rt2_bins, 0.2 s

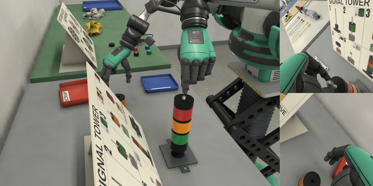R 588 17 103, -1 0 -100, 92 40 -1, 76, tips 15 1 124, 23 92 126, 6 92 125, -10 40 66, -22 39 60. L 434 300 237, 0 0 -100, -20 -98 0, 1, tips 16 -35 124, 17 -58 125, 6 -45 63, -10 -43 56, -22 -42 51. Base. Camera 614 761 518, -12 -84 -53, -99 15 -1

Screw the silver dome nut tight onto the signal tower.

0 128 128 127 128 128 128 55 128 128 128 128 128 128 128 128 128 128 128 128 128 128 128 128 128 128 128 128 128 255 128 128 128 128 128 128 128 128 128 128 128 128 128 128 128 128 128 128
